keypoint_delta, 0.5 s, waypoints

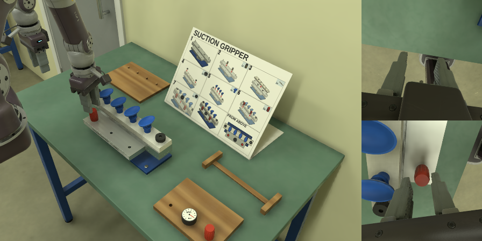R -282 689 871, 0 100 0, -42 0 -91, 31. L -467 626 1006, 0 100 0, 71 0 -70, 44. Base. Camera 838, 0 65 76, 100 0 0

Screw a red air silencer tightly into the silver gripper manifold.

R500500500449499496551499506 L500500500 B500500500
